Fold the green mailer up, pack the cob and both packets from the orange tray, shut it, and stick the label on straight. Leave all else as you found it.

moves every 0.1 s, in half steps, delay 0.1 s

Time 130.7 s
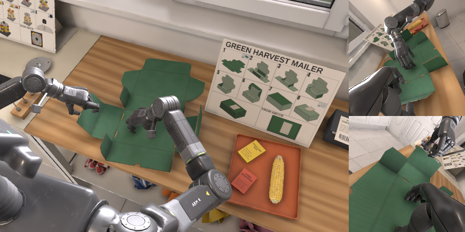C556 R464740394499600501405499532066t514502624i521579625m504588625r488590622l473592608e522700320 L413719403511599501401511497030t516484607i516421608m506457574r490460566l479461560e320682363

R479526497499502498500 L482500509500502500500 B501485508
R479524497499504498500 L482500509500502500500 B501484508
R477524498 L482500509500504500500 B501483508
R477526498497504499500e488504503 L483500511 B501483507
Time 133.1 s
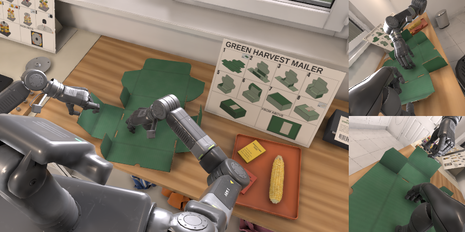C556 R464740393499600501405499532066t515504624i521583625m504588625r488590622l473592608e536702329 L414720403510599500401510497031t516485608i516421608m506457574r490460566l479461560e336679346

Lt498519514i500473511
Lt497521507i501481504
Lt501515502i501494501
hold
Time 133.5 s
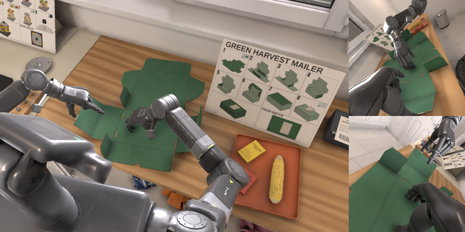C556 R463740394499600501405499532069t515504624i521589625m504588625r488590622l473592608e535702329 L413720403511599500401510497064t514504624i515394623m506457574r490460566l479461560e336679346

Lt501503500i500501501
hold
hold
R532488496500494500500 L507472467t500493501i500504501
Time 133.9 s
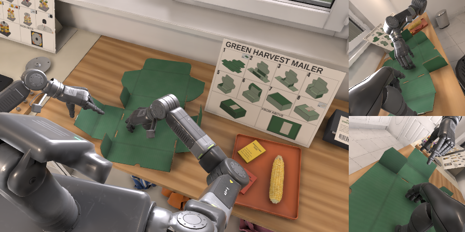C556 R464740394499600501405499532069t515504624i521589625m504589625r488590622l473592608e535701329 L414720403511599500401511497071t515513623i515396624m506457574r490460566l479461560e336679346

R558478494497488499500 L514450438501502502500t500487502i500509501
R559488496498488501500t500499500m500501500 L530458429501512506500t500486502i500512501
R542512493500492500500 L545482435501524511500t500490501i500507499
R523528497499496498500 L555496441499530512500
